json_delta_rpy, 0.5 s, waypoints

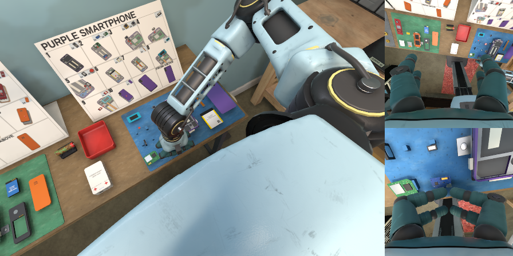R 302 -138 848, 0 1 -100, -30 -95 -1, 3, tips 19 -10 109, 19 9 109, -19 9 109, -19 -9 109. L 508 172 1317, 0 0 -100, 0 -100 0, 112, tips 19 66 131, 19 -66 131, -19 -66 131, -19 66 131. Base. Head -40 64. Camera 102 -44 1460, 33 -28 -90, -65 -76 0

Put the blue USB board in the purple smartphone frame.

{"right": {"position": {"x": -2.7, "y": -2.8, "z": -0.9}, "rotation": {"roll": -0.2, "pitch": -0.1, "yaw": 8.3}, "thumb": {"thumb_x": 0.0, "thumb_y": -0.1, "thumb_z": 0.1}, "index": {"index_x": 0.0, "index_y": 0.2, "index_z": 0.2}, "middle": {"middle_x": 0.0, "middle_y": 0.2, "middle_z": 0.2}, "ring": {"ring_x": 0.0, "ring_y": -0.2, "ring_z": 0.2}}, "left": {"position": {"x": 0.2, "y": 0.2, "z": 0.0}, "rotation": {"roll": -0.1, "pitch": -0.1, "yaw": 0.0}}, "base": {"forward": 0.2, "left": -0.1, "turn_left": 0.0}, "head": {"pan": 0.1, "tilt": -0.1}}
